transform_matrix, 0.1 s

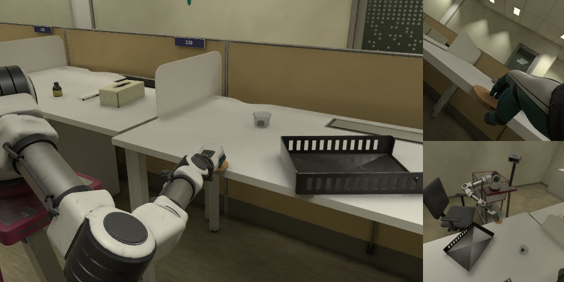R 740 -297 2, 61 16 -78, 75 20 63, 41, tips 15 18 124, 23 74 125, 6 75 125, -10 40 66. Camera -111 -856 504, 77 51 -38, 55 -84 -1
matrix: -0.255 0.751 0.609 0.740 0.967 0.197 0.161 -0.297 0.001 0.630 -0.777 0.002; gripper: 0.041; thumb: 0.015 0.018 0.124; index: 0.023 0.074 0.125; middle: 0.006 0.075 0.125; ring: -0.010 0.040 0.066

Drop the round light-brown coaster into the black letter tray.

matrix: -0.254 0.727 0.638 0.743 0.967 0.191 0.167 -0.296 0.000 0.659 -0.752 0.002; gripper: 0.034; thumb: 0.015 0.022 0.124; index: 0.023 0.070 0.125; middle: 0.006 0.071 0.125
